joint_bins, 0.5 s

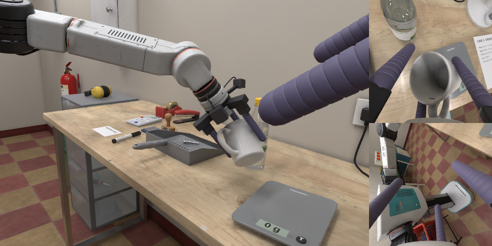R joints 142 78 61 119 130 84 -66, 439 -174 371, -7 82 -57, 98 -6 -21, 116. L joints 103 36 68 80 80 46 42, 832 128 128, 55 -31 -77, 1 -92 38, 90. Torso joints 755. Camera 278 -269 358, 63 72 -28, 76 -65 3

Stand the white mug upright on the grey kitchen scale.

128 128 128 128 128 128 128 255 144 93 104 138 75 132 144 149 128
